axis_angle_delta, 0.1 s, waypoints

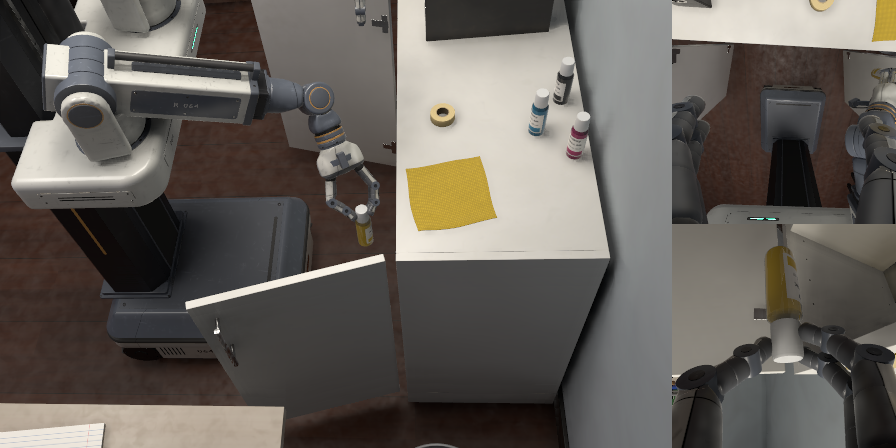R 510 -228 796, 32 -60 -73, 89 45 2, 18, tips 0 -16 144, 12 20 146, -12 18 146. L 530 83 1093, 0 0 -100, 0 -100 0, 126, tips 0 75 145, 12 -74 147, -12 -74 147. Camera 642 -1056 2014, -12 54 -83, 99 5 -11

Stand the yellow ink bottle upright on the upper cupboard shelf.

right position: 0.2 0.7 -3.7; rotation: 0.08 0.05 1.00 5.4; gripper: 0.3; thumb: 0.0 2.9 -1.6; index: 0.0 -2.5 -1.1; middle: 0.0 -2.6 -1.2
left position: 0.1 0.0 0.0
